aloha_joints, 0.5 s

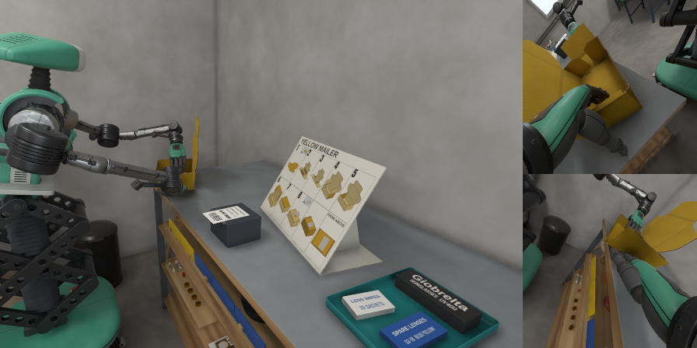R joints 114 95 -125 107 139 -50 -88, 408 -322 777, 9 23 -97, 33 91 25, 28, tips 56 104 74, 27 144 97, 5 151 104, -17 145 98, -40 123 85. L joints 69 22 -50 72 86 -90 -70, 548 50 798, 1 1 -100, 32 95 2, 96, tips 15 12 123, 21 -106 124, 4 -106 125, -13 -107 122, -27 -102 104. Torso joints 175. Base. Camera 114 -1310 1224, 54 79 -29, 83 -56 4
[1.199, 0.383, -0.875, 1.255, 1.507, -1.562, -1.229, 1.00, 0.015, 0.012, 0.123, 0.021, -0.106, 0.124, 0.004, -0.106, 0.125, -0.013, -0.107, 0.122, -0.027, -0.102, 0.104, 1.988, 1.657, -2.189, 1.873, 2.425, -0.873, -1.536, 0.30, 0.056, 0.104, 0.074, 0.027, 0.144, 0.097, 0.005, 0.151, 0.104, -0.017, 0.145, 0.098, -0.040, 0.123, 0.085, 0.175, 0.000, 0.000, 0.000]

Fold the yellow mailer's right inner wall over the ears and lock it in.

[1.203, 0.374, -0.897, 1.239, 1.485, -1.566, -1.229, 1.00, 0.015, 0.012, 0.123, 0.021, -0.106, 0.124, 0.004, -0.106, 0.127, -0.013, -0.107, 0.122, -0.028, -0.105, 0.102, 1.931, 1.559, -2.252, 1.803, 2.600, -0.798, -1.715, 0.33, 0.056, 0.104, 0.074, 0.027, 0.143, 0.097, 0.003, 0.159, 0.095, -0.017, 0.145, 0.098, -0.040, 0.123, 0.085, 0.174, 0.000, 0.000, 0.000]
